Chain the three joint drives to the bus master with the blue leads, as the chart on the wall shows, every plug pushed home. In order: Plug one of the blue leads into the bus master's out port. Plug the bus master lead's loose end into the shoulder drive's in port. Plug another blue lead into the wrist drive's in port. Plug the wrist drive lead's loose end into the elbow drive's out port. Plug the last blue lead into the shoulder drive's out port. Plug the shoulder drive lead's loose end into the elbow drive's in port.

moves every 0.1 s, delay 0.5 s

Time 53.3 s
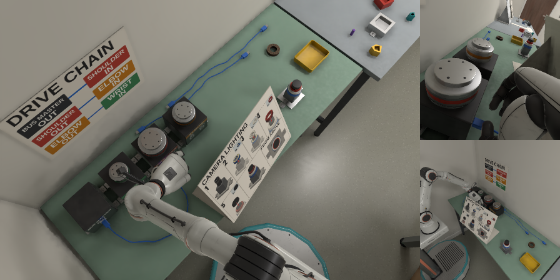C570 R459788329482595525573496568012t524543655i525591657m509561605r486557594l470555584e525670244

hold
R501495500e500495500
R501487500e500488500
R501478500e501481500
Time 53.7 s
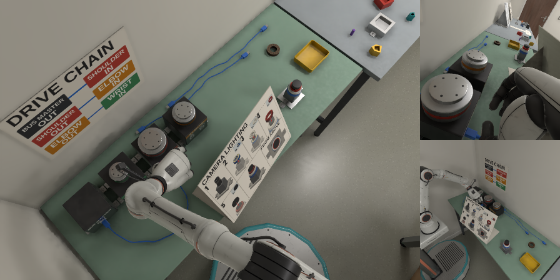C570 R461781330482595524573496568012t524543655i525591657m509561605r486557594l470555584e528668243

R501474499e502478499
R501474499e502478499
R501477500e501479500
R501480500e500480500
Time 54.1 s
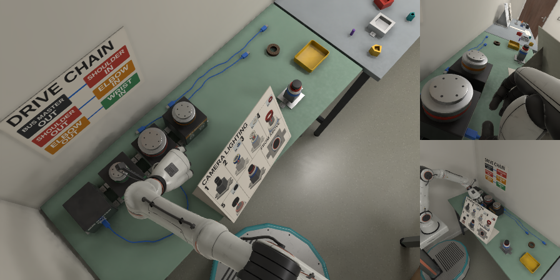C570 R461779330482595525573496568012t524543655i525591657m509561605r486557594l470555584e528666243

R501480500e500480500
R501483500e498481501
R501491500e497486502
hold
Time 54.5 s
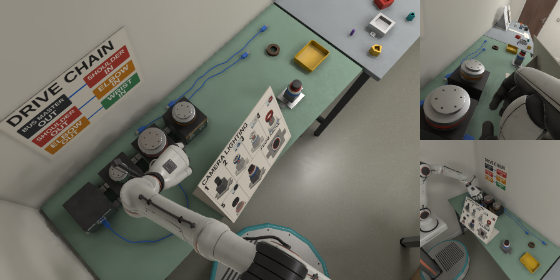C570 R461768330482595525573496568012t524543655i525591657m509561605r486557594l470555584e528657243

hold
hold
hold
hold
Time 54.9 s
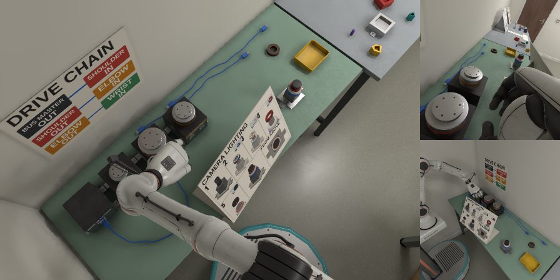C570 R460762330482595525573496568012t524543655i525591657m509561605r486557594l470555584e527649243

B501496500
B503488500
R502499501 B506477500
B509467500
B511458500
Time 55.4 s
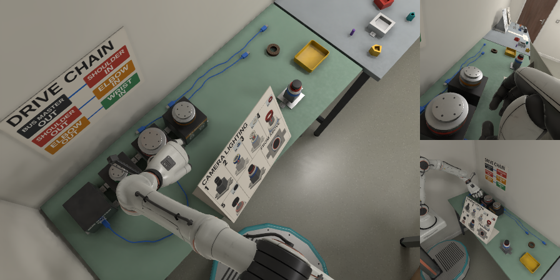C570 R461762330482595525573496568012t524543655i525591657m509561605r486557594l470555584e527649243

B513451500
B515445500
B516440500
B517436500
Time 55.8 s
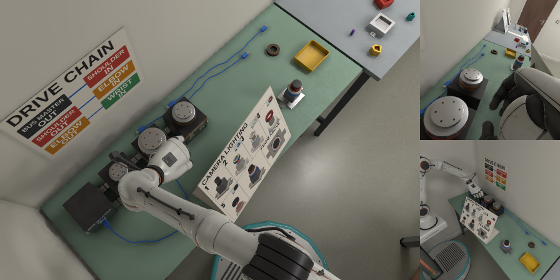C570 R463762336482595525573496568012t524543655i525591657m509561605r486557594l470555584e531649252

B517434499
B517435499
B517438500
B516441500
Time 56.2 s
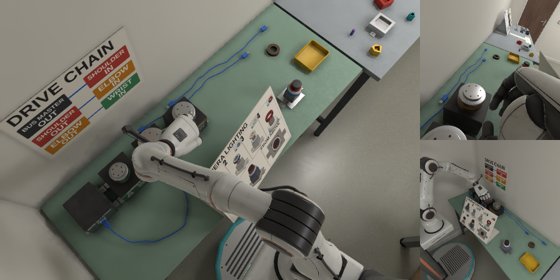C570 R471762358482595525573496568012t524543655i525591657m509561605r486557594l470555584e539649274

B514446500
B512452500
B510460500
B508469500
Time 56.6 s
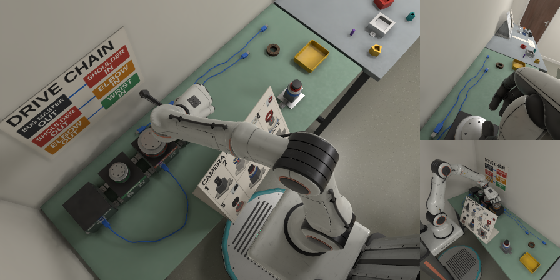C570 R481762386482595525573496568012t524543655i525591657m509561605r486557594l470555584e549649302

B506480500
B503490500
hold
hold
